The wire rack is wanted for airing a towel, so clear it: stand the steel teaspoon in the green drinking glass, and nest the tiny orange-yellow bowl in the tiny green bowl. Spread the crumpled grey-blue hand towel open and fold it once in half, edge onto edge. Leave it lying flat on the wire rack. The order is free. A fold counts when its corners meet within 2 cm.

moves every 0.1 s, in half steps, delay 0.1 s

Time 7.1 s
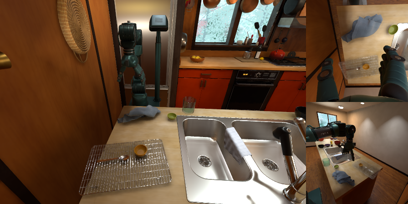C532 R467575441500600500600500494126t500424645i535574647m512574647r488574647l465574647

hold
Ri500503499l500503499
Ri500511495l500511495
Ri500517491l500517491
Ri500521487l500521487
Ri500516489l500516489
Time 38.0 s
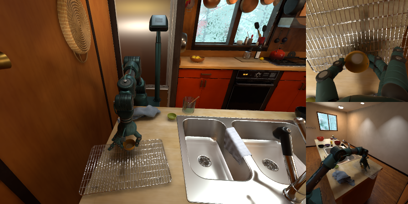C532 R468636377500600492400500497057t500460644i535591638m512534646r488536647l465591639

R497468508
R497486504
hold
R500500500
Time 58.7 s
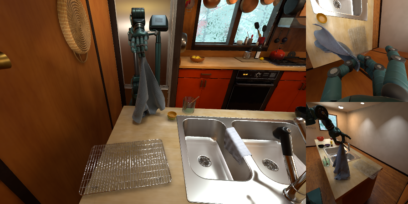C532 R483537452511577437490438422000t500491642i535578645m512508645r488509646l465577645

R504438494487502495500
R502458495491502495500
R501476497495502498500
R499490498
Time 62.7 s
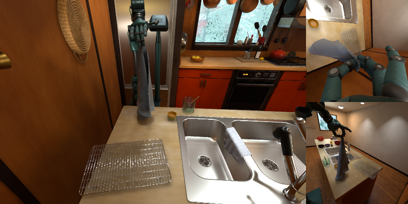C532 R483527450512572432487433427000t500491642i535578645m512508645r488509646l465577645

hold
hold
hold
hold
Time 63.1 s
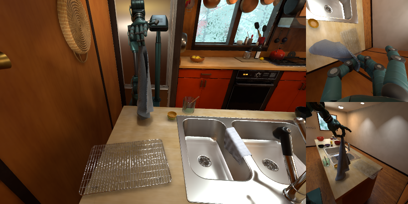C532 R483527450512572432487433427000t500491642i535578645m512508645r488509646l465577645

hold
hold
hold
hold
hold
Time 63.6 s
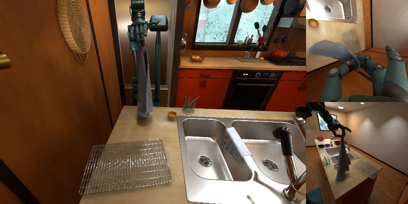C532 R483527450512572432487433427000t500491642i535578645m512508645r488509646l465577645

hold
hold
hold
hold
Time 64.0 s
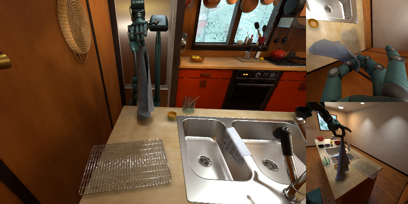C532 R483527450512572432487433427000t500491642i535578645m512508645r488509646l465577645

hold
hold
hold
hold
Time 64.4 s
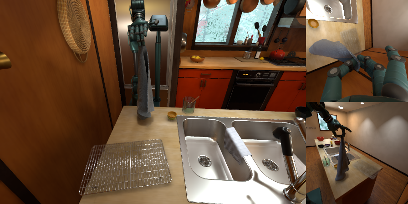C532 R483527450512572432487433427000t500491642i535578645m512508645r488509646l465577645

hold
hold
hold
hold
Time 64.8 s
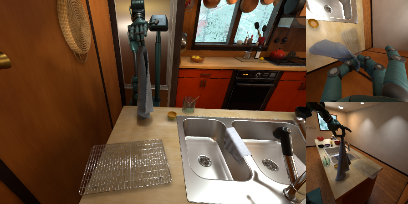C532 R483527450512572432487433427000t500491642i535578645m512508645r488509646l465577645

hold
hold
hold
hold
hold
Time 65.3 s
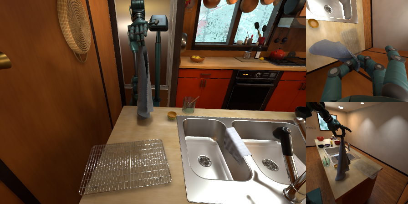C532 R483527450512572432487433427000t500491642i535578645m512508645r488509646l465577645

hold
hold
hold
hold
R503496501497500499500
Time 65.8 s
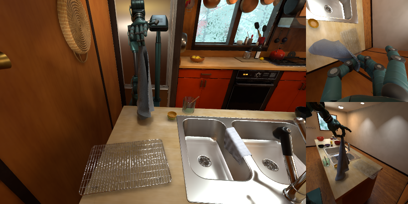C532 R483527450512572432487433427000t500491642i535578645m512508645r488509646l465577645

R503492501497498499500
R504486500498496501500
R506482499496496502500
R512476501494496501500
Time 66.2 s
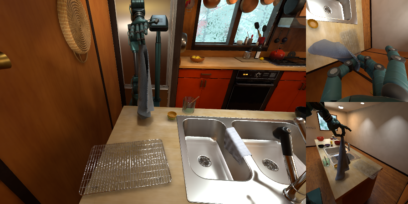C532 R484525450513571431488432428000t500491642i535578645m512508645r488509646l465577645

R512474501492494502500
R515472499493492504500
R520468499491490504500
R529468499490486507500
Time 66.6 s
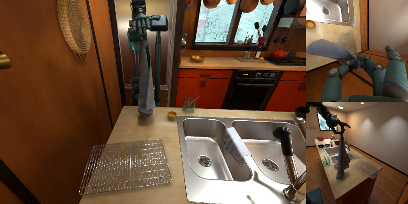C532 R487519450516567428494427431000t500491642i535578645m512508645r488509646l465577645

R533468499488484508500
R539470498489480510500
R540472500489480510500
R544476498490478512500
